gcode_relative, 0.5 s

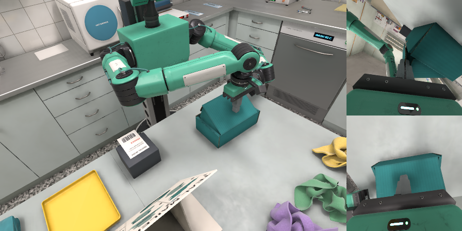R 637 7 114, 0 0 -100, 1 -100 0, 0. L 551 85 107, 1 -100 0, 92 1 -39, 2. Camera 997 -460 625, -64 35 -68, 55 83 -10

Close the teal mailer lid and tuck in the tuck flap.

T1 G91 G1 X-1.5 Y-0.2 Z-4.1 A0.0 B0.0 C0.0 S0.2
T2 G91 G1 X-2.3 Y1.0 Z-9.2 A0.2 B-4.3 C0.2 S0.1
